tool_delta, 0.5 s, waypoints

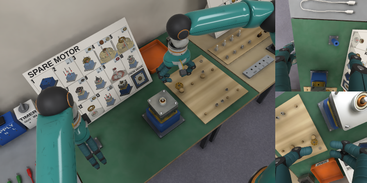R 70 650 494, -1 100 0, -98 -1 -21, 36, tips 0 -27 129, 12 26 131, -12 26 131. L -217 607 237, 0 100 0, -57 0 82, 126, tips 0 76 146, 12 -74 147, -12 -74 147. Base. Camera 778, -9 82 56, 99 11 0

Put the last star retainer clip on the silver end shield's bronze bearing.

R457462600501500543499t500500500i500500500m500500500 L500500500500500500499t500500500i500500500m500500500
